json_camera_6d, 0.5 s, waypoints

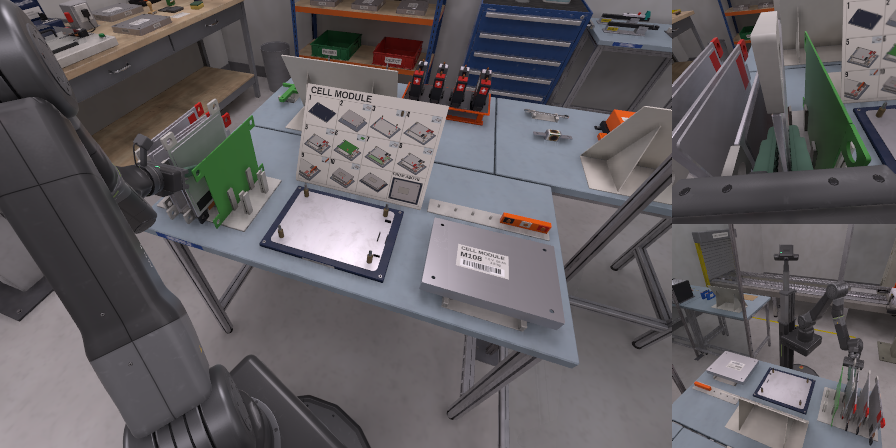R -377 -145 808, 30 -34 89, 94 24 -23, 11. Base. Head -50 48. Camera 667, 0 -67 -74
{"arm": {"position": [-0.377, -0.145, 0.808], "rotation": [0.139, -0.907, -0.398, 0.943, 0.244, -0.225], "gripper": 0.011}, "base": [0.000, 0.000, 0.000], "head": [-0.871, 0.832]}

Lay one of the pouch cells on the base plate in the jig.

{"arm": {"position": [-0.377, -0.157, 0.796], "rotation": [0.141, -0.905, -0.402, 0.942, 0.248, -0.225], "gripper": 0.000}, "base": [0.000, 0.000, 0.000], "head": [-0.870, 0.832]}
